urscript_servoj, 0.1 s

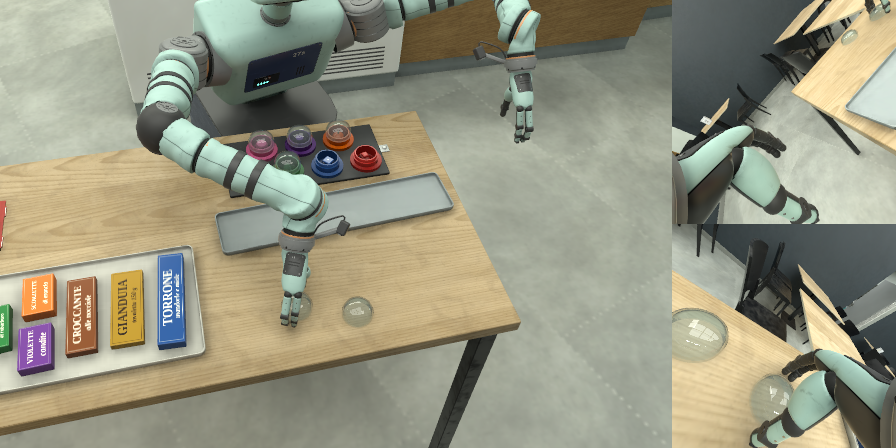R joints 121 56 -99 77 -135 90 -115, 729 -239 818, -1 0 -100, 76 -65 -1, 72, tips 13 -3 105, 18 82 105, 4 81 105. L joints 117 100 -80 105 117 -73 40, 597 339 930, 0 0 -100, -97 26 0, 72, tips 13 3 104, 17 -81 106, 4 -81 106. Torso joints 73. Base. Camera 1335 -523 1822, -56 33 -76, 48 88 3
servoj([2.1141, 0.9819, -1.7324, 1.3377, -2.3516, 1.5734, -2.0154]) # right
rq_move(27) # right
set_thumb([0.013, -0.003, 0.105]) # right
set_index([0.018, 0.082, 0.105]) # right
set_middle([0.004, 0.081, 0.105]) # right
servoj([2.0480, 1.7426, -1.3889, 1.8326, 2.0464, -1.2666, 0.6947]) # left
rq_move(27) # left
set_thumb([0.013, 0.003, 0.104]) # left
set_index([0.017, -0.081, 0.106]) # left
set_middle([0.004, -0.081, 0.106]) # left
set_torso([0.073])
set_base([0.000, 0.000, 0.0000])

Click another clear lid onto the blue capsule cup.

servoj([2.1107, 0.9784, -1.7424, 1.3372, -2.3470, 1.5594, -2.0022]) # right
rq_move(26) # right
set_thumb([0.013, -0.004, 0.105]) # right
set_middle([0.004, 0.082, 0.105]) # right
servoj([2.0462, 1.7423, -1.3899, 1.8327, 2.0451, -1.2644, 0.6939]) # left
rq_move(26) # left
set_index([0.017, -0.082, 0.105]) # left
set_middle([0.004, -0.082, 0.106]) # left
set_base([0.000, 0.000, -0.0001])
